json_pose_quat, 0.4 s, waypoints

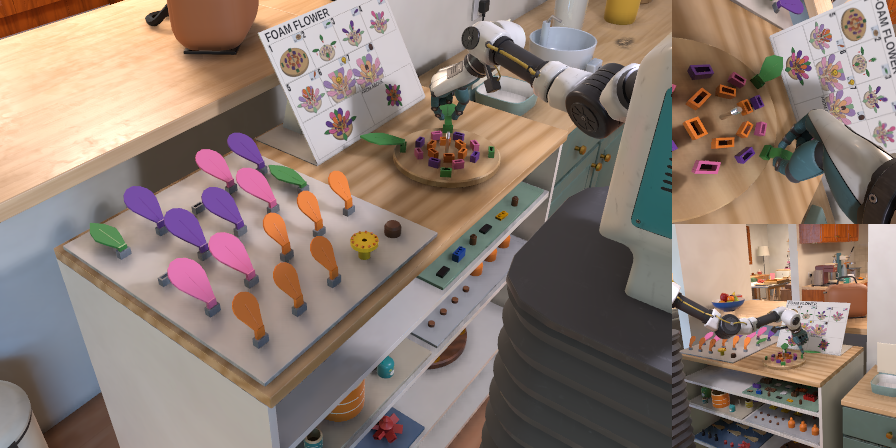R 591 -509 61, 11 -29 -95, 86 51 -5, 5, tips 15 32 124, 16 59 126, 7 45 63, -10 44 56, -22 42 51. Base. Camera -88 713 774, 51 -62 -59, -78 -63 -2
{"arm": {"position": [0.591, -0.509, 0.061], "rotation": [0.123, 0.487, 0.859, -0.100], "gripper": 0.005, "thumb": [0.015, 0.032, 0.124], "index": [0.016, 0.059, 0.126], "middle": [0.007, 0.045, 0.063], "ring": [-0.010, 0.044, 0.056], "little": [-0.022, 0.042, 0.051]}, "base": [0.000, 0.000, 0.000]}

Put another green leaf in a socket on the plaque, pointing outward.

{"arm": {"position": [0.587, -0.506, 0.057], "rotation": [0.208, 0.490, 0.840, -0.106], "gripper": 0.000, "thumb": [0.016, 0.040, 0.122], "index": [0.017, 0.052, 0.123], "ring": [-0.010, 0.044, 0.055], "little": [-0.021, 0.041, 0.051]}}
